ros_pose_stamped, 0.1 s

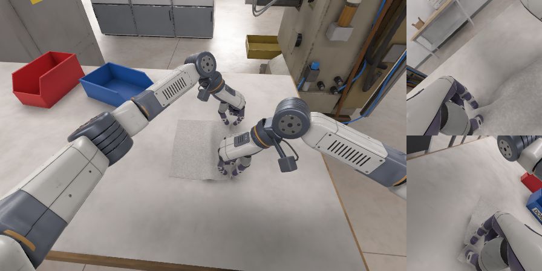R 435 -46 14, 0 0 -100, 1 100 0, 3, tips 15 36 123, 16 63 124, 6 44 66, -10 41 58, -21 40 53. L 636 -48 14, 1 0 -100, 1 100 0, 3, tips 16 -35 123, 16 -63 124, 7 -44 66, -10 -41 58, -21 -40 53. Base. Camera 129 7 488, 68 5 -73, 8 -100 0
right_pose: {position: {x: 0.4347, y: -0.0462, z: 0.0145}, orientation: {x: -0.003, y: -1.000, z: 0.001, w: 0.002}}
right_gripper: {position: 0.0025}
right_thumb: {thumb_x: 0.0154, thumb_y: 0.0362, thumb_z: 0.1229}
right_index: {index_x: 0.0159, index_y: 0.0634, index_z: 0.1242}
right_middle: {middle_x: 0.0065, middle_y: 0.0440, middle_z: 0.0660}
right_ring: {ring_x: -0.0099, ring_y: 0.0413, ring_z: 0.0584}
right_little: {little_x: -0.0214, little_y: 0.0403, little_z: 0.0531}
left_pose: {position: {x: 0.6357, y: -0.0476, z: 0.0143}, orientation: {x: 0.003, y: 1.000, z: -0.002, w: 0.003}}
left_gripper: {position: 0.0034}
left_thumb: {thumb_x: 0.0157, thumb_y: -0.0353, thumb_z: 0.1227}
left_index: {index_x: 0.0160, index_y: -0.0632, index_z: 0.1241}
left_middle: {middle_x: 0.0067, middle_y: -0.0442, middle_z: 0.0660}
left_ring: {ring_x: -0.0098, ring_y: -0.0412, ring_z: 0.0583}
left_little: {little_x: -0.0213, little_y: -0.0404, little_z: 0.0533}
base: {forward: 0.0000, left: 0.0000, turn_left: 0.000}

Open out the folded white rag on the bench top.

right_pose: {position: {x: 0.4354, y: -0.0554, z: 0.0130}, orientation: {x: -0.003, y: -1.000, z: 0.001, w: 0.003}}
right_gripper: {position: 0.0044}
right_thumb: {thumb_x: 0.0155, thumb_y: 0.0350, thumb_z: 0.1235}
right_index: {index_x: 0.0159, index_y: 0.0649, index_z: 0.1252}
right_middle: {middle_x: 0.0065, middle_y: 0.0439, middle_z: 0.0686}
right_ring: {ring_x: -0.0099, ring_y: 0.0413, ring_z: 0.0610}
right_little: {little_x: -0.0214, little_y: 0.0404, little_z: 0.0544}
left_pose: {position: {x: 0.6358, y: -0.0568, z: 0.0133}, orientation: {x: 0.003, y: 1.000, z: -0.001, w: 0.003}}
left_gripper: {position: 0.0060}
left_thumb: {thumb_x: 0.0148, thumb_y: -0.0340, thumb_z: 0.1235}
left_index: {index_x: 0.0150, index_y: -0.0658, index_z: 0.1251}
left_middle: {middle_x: 0.0067, middle_y: -0.0442, middle_z: 0.0681}
left_ring: {ring_x: -0.0098, ring_y: -0.0412, ring_z: 0.0610}
left_little: {little_x: -0.0212, little_y: -0.0398, little_z: 0.0549}
base: {forward: 0.0000, left: 0.0001, turn_left: 0.000}
